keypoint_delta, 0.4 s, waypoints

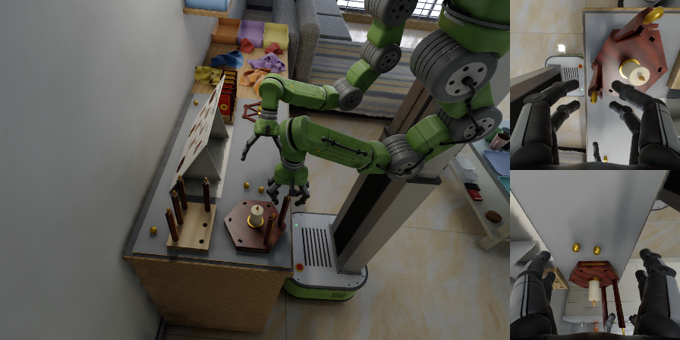R 90 719 720, -3 90 -43, 100 0 -7, 126, tips 19 -74 147, 18 74 147, -18 74 147, -18 -74 147. L 153 669 507, 7 100 0, -100 7 7, 47, tips 18 32 147, 18 -31 146, -18 -31 146, -18 31 147. Base. Camera 1645, 6 74 67, 100 -8 0

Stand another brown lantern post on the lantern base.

R500500500i500500500m500500500r500499500 L496444498505501500496501501t500500500i500500500m500500500r500500500 B500500500
